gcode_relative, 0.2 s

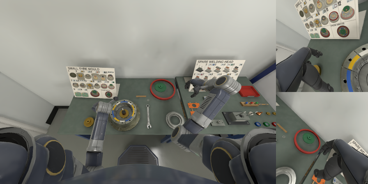R 471 -343 299, 0 0 -100, 99 17 0, 54, tips 15 12 124, 24 81 126, 6 81 126, -10 40 66, -21 39 60. L 404 271 130, -7 5 -100, -68 -73 1, 96, tips 15 12 123, 24 -104 125, 7 -106 125, -10 -40 66, -21 -39 60. Base. Head 0 56. Camera 105 0 831, 56 0 -83, 0 -100 0

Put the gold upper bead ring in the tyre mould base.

T1 G91 G1 X0.0 Y0.0 Z0.0 A0.0 B0.0 C0.0 S54.5
T2 G91 G1 X-8.1 Y47.2 Z-0.2 A-1.0 B-1.4 C13.9 S96.0
